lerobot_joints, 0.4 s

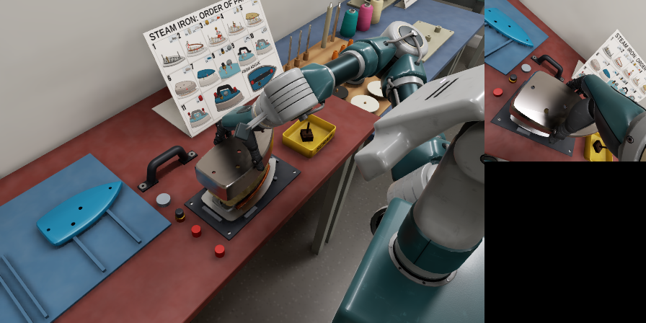R joints 115 60 -92 136 -104 91 -97, 428 -149 150, 1 0 -100, 99 -14 1, 96, tips 14 -13 122, 21 107 124, 4 103 126, -12 101 122, -28 98 105. Torso joints 550. Base. Camera 113 308 707, 38 -57 -72, -83 -56 0
{"j1.pos": 115.5, "j2.pos": 60.2, "j3.pos": -91.7, "j4.pos": 136.2, "j5.pos": -103.9, "j6.pos": 90.9, "j7.pos": -97.2, "grip.pos": 100, "thumb_x.pos": 14.0, "thumb_y.pos": -13.4, "thumb_z.pos": 122.5, "index_x.pos": 20.9, "index_y.pos": 106.8, "index_z.pos": 123.8, "middle_x.pos": 4.2, "middle_y.pos": 102.9, "middle_z.pos": 125.8, "ring_x.pos": -12.5, "ring_y.pos": 100.6, "ring_z.pos": 121.9, "little_x.pos": -27.5, "little_y.pos": 98.5, "little_z.pos": 105.4, "t1.pos": 550.3, "forward.pos": 0.0, "left.pos": 0.0, "turn_left.pos": 0.0}

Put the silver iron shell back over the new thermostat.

{"j1.pos": 114.3, "j2.pos": 64.2, "j3.pos": -92.2, "j4.pos": 137.0, "j5.pos": -105.5, "j6.pos": 89.7, "j7.pos": -100.2, "grip.pos": 92, "thumb_x.pos": 15.0, "thumb_y.pos": 10.6, "thumb_z.pos": 127.5, "index_x.pos": 20.9, "index_y.pos": 93.7, "index_z.pos": 127.3, "middle_x.pos": 3.9, "middle_y.pos": 96.7, "middle_z.pos": 125.7, "ring_x.pos": -12.3, "ring_y.pos": 97.0, "ring_z.pos": 122.6, "little_x.pos": -27.7, "little_y.pos": 100.1, "little_z.pos": 105.1, "t1.pos": 550.4, "forward.pos": 0.0, "left.pos": 0.0, "turn_left.pos": 0.0}
